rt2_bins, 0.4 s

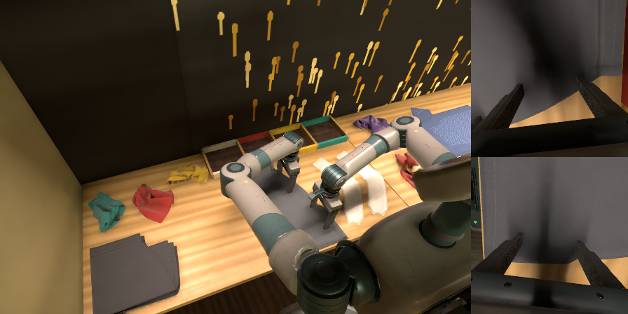R 419 -79 20, 0 0 -100, 100 -4 0, 100. L 635 -30 21, 0 0 -100, 100 -5 0, 100. Base. Camera -64 490 1097, 63 -25 -73, -38 -93 -1

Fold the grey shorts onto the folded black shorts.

0 128 127 145 133 128 127 63 126 153 150 132 129 121 71 128 128 128
